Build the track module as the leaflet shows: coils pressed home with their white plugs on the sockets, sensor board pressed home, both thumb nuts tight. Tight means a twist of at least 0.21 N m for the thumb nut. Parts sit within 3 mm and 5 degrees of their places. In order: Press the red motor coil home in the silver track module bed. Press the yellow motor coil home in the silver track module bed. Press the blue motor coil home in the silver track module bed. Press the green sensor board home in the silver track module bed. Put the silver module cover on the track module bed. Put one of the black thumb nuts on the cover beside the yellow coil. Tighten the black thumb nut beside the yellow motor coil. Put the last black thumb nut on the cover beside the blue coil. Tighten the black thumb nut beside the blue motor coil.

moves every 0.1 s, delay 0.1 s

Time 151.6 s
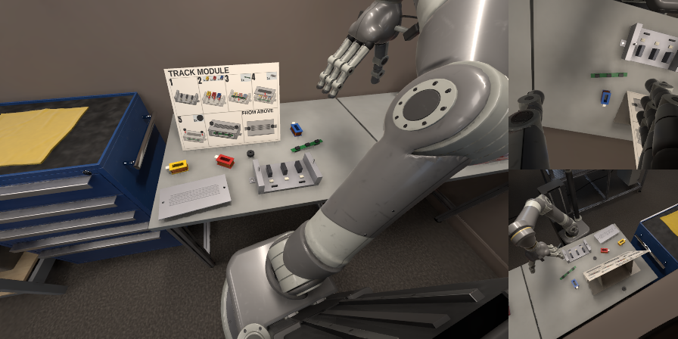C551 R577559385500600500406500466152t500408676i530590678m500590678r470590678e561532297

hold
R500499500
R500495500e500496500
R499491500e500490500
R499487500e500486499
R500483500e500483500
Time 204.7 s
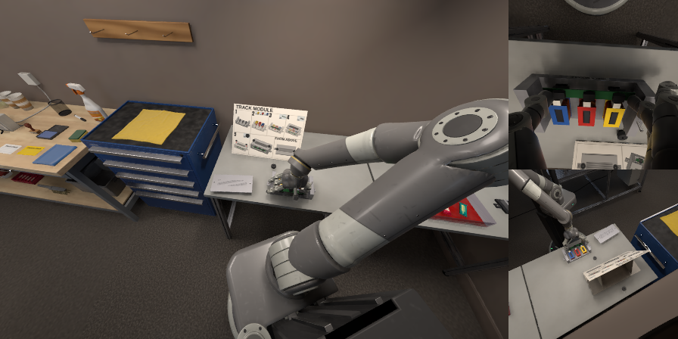C551 R547684369503598521401500515120t500423676i530608670m500567678r470604671e583544298

R502503499
R503502499
R504503499
R503503499
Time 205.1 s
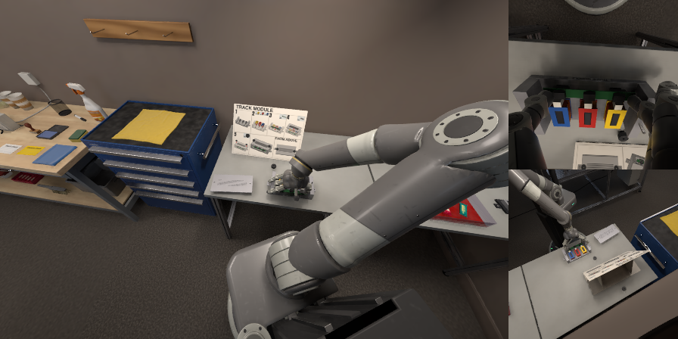C551 R548684369503598521401499515121t500423676i530608670m500567678r470607669e584544298

R502504499
R501506499
R500507500
R501506500
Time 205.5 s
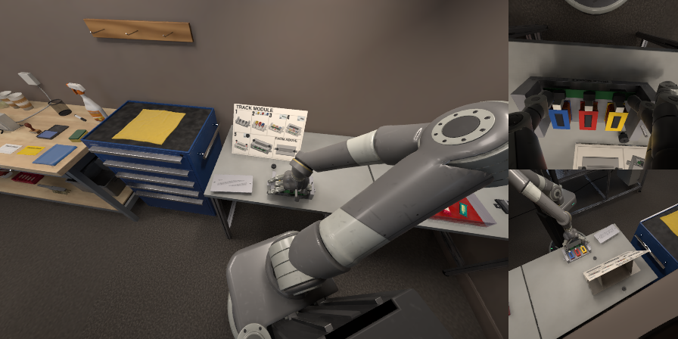C551 R548686369502598522401499515120t500423676i530608670m500567678r470611667e584545299

R501506500m500493501r500493504
R500508500
R500510500
R500511500m500492501r500494504
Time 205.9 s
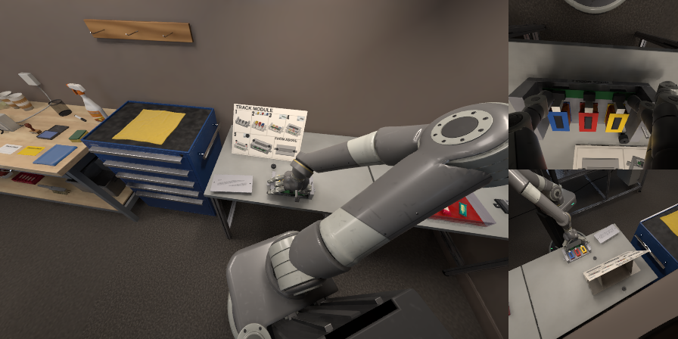C551 R548687369501598522401498514121t500423676i530608670m500567678r470612666e585546300

R500511500
hold
R500508500
R499505500
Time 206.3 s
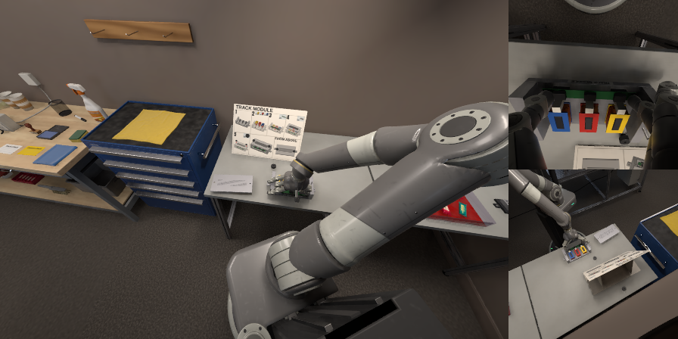C551 R548687369501598522401498514120t500424676i530608670m500568679r470613665e585546301

R499503500
R500501500
hold
hold
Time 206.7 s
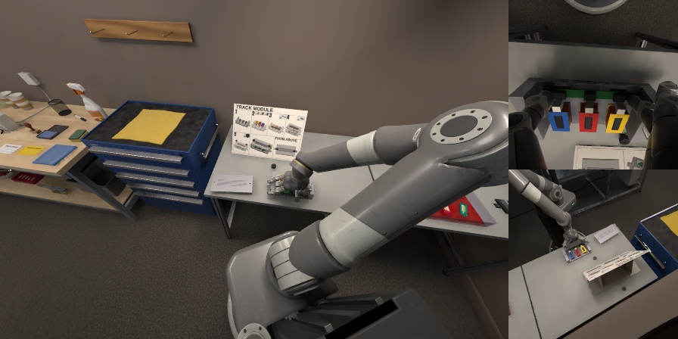C551 R549687369502598522401499514120t500424676i530608670m500568679r470613666e585545300

R500501499i500505496r500495503
R500500499t500504501m500495500r500498502
R500499500t500502500i500513490m500501499r500506496
R499498500t500501500i500512491m500505499r500506495
R499496500m500505499r500506495
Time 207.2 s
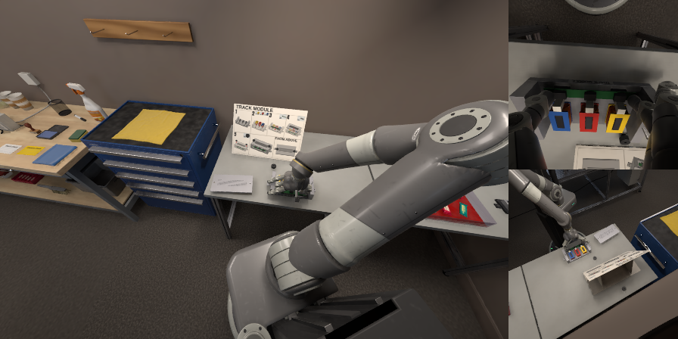C551 R549687369503598521401499515121t500425676i530609670m500568679r470615665e584545300

R498492500m500505499r500508494
R498484500i500505496m500505499r500505496e496493488
R497477500i500505496m500505499r500503498
R488479502500502500500i500505496
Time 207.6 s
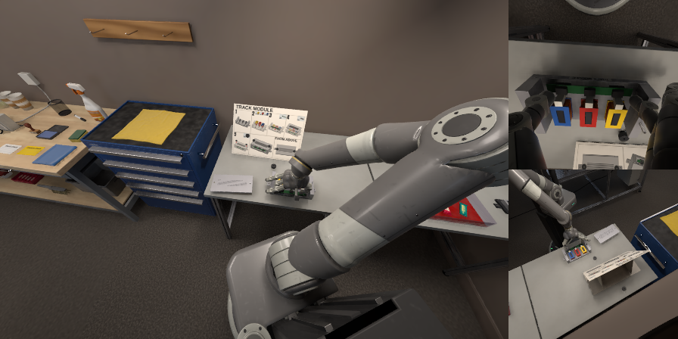C551 R548683369504598521401500515123t500425676i530616665m500572678r470624658e582543297

R477484505499505500500i500505496m500501500
R465490509498513501500i500505495m500499500e489499522
R458494511497522501500e485502535
R456497511496527501500i500505496e479503540
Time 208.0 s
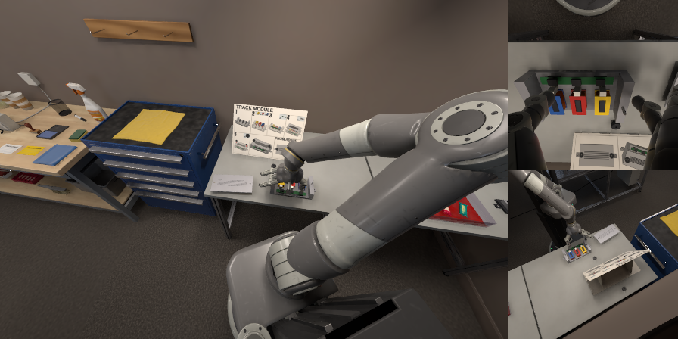C551 R539675371505598519403500525126t500425676i530621660m500575678r470625657e578540298

R455500510496527502500i500505496
R455501509497526503500
R453503510497528503500
R450504510497530504500e479514541
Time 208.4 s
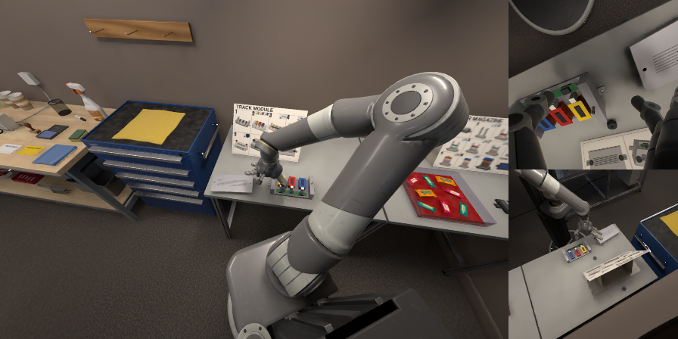C551 R519675375509599511422501562125t500425676i530624658m500574678r470625657e567542316

R446506510497532505500e479517539
R446508509498533505500e475517536
R446508508499533505500e474517532
R448508508499531505500
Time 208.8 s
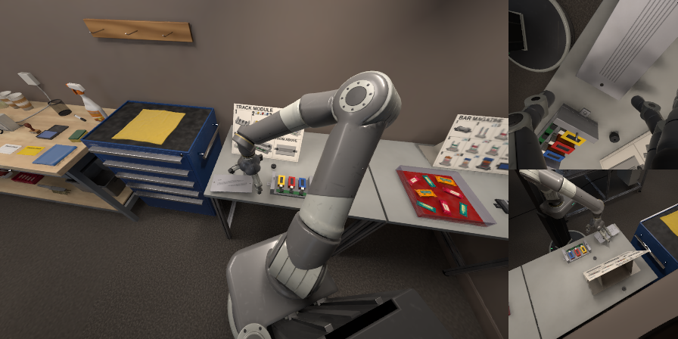C551 R496677379507600502461501592125t500425676i530625657m500574678r470625657e556549334

R456507507500526505500
R464505506501520504500
R476508504501511503500
R487512502
